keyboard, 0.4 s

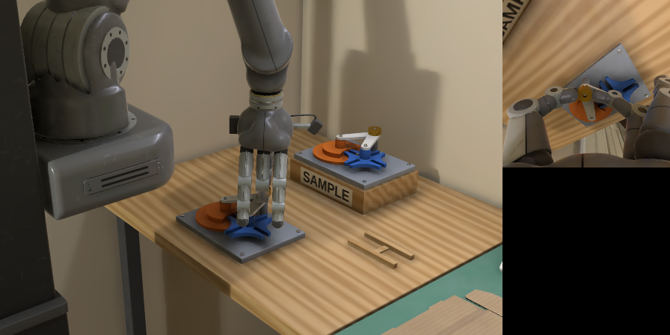R 20 614 1267, -2 100 3, -7 3 -100, 22, tips 0 -26 157, 30 118 162, 0 19 160, -30 120 161. Base. Camera 674, 0 41 91, 100 1 0

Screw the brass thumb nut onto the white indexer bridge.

> a1 w1 e16 x15
